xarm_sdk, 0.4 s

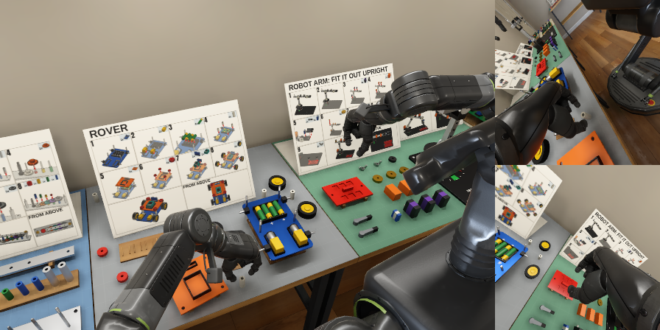R 424 -129 242, 0 0 -100, 99 -11 0, 18, tips 15 24 124, 15 70 125, 7 43 74, -10 40 66, -21 39 59. L 349 230 50, 0 0 -100, 11 99 0, 17, tips 15 -24 124, 15 -69 126, 7 -44 74, -10 -40 67, -21 -39 60. Base. Camera -50 439 758, 67 -37 -64, -48 -88 0
right.set_servo_cartesian([424.1, -129.4, 242.5, 179.9, -0.1, 83.7])
right.set_gripper_position(159)
right.move_thumb(14.9, 23.5, 124.1)
right.move_index(14.8, 69.6, 125.4)
right.move_middle(6.7, 43.5, 74.2)
right.move_ring(-9.8, 40.1, 65.8)
right.move_little(-21.4, 38.6, 59.4)
left.set_servo_cartesian([349.4, 229.8, 50.1, 179.8, 0.0, 173.4])
left.set_gripper_position(152)
left.move_thumb(15.2, -24.4, 124.4)
left.move_index(15.5, -69.3, 125.6)
left.move_middle(6.5, -43.8, 74.5)
left.move_ring(-9.8, -40.0, 66.6)
left.move_little(-21.4, -39.0, 60.0)
base.move(0.0, 0.0, 0.0)

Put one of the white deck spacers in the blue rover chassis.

right.set_servo_cartesian([424.2, -129.5, 242.6, 179.9, -0.1, 83.7])
right.set_gripper_position(164)
right.move_thumb(14.6, 22.8, 124.0)
right.move_index(14.7, 69.8, 125.4)
right.move_middle(6.5, 43.4, 74.4)
right.move_ring(-9.8, 40.2, 65.5)
right.move_little(-21.2, 38.8, 59.8)
left.set_servo_cartesian([351.2, 230.8, 33.1, 179.8, 0.2, 173.4])
left.set_gripper_position(150)
left.move_thumb(15.1, -24.2, 124.5)
left.move_index(15.4, -69.1, 125.5)
left.move_middle(6.5, -43.8, 74.8)
left.move_ring(-9.9, -40.1, 66.9)
left.move_little(-21.1, -38.9, 60.5)
